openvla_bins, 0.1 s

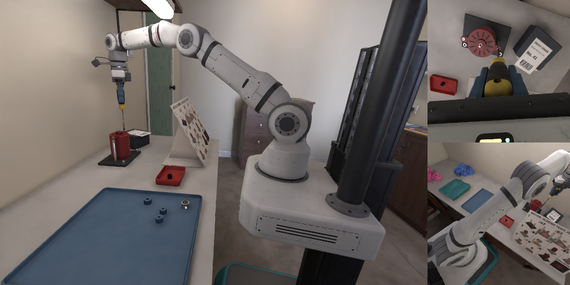R -409 -193 883, -6 94 32, -31 -32 89, 31. Base. Camera 1164, 6 -95 -31

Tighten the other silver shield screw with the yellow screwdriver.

129 128 129 125 148 135 51 128 128 128
